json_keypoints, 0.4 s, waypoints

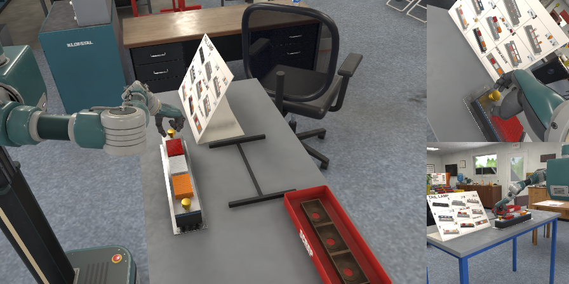R 467 134 92, 1 -1 -100, 83 56 0, 38, tips 15 20 124, 24 73 125, 6 74 125, -10 41 64, -21 39 58. Base. Camera 548 -891 828, 5 78 -62, 99 -11 -5
{"arm": {"points": [466.2, 135.1, 212.2, 443.1, 117.2, 92.3, 491.4, 150.0, 92.3], "thumb": [14.6, 19.9, 123.8], "index": [24.0, 72.8, 125.0], "middle": [6.1, 73.7, 125.2], "ring": [-10.0, 40.7, 64.2], "little": [-21.3, 38.7, 57.7]}, "base": [0.0, 0.0, 0.000]}

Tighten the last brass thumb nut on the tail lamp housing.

{"arm": {"points": [467.4, 134.4, 211.6, 458.0, 105.7, 91.8, 477.5, 161.0, 91.4], "thumb": [14.6, 20.1, 124.8], "index": [24.5, 73.4, 125.0], "middle": [6.1, 73.6, 125.6], "ring": [-10.0, 40.6, 65.9], "little": [-20.7, 38.5, 59.2]}, "base": [-0.1, -0.1, 0.000]}
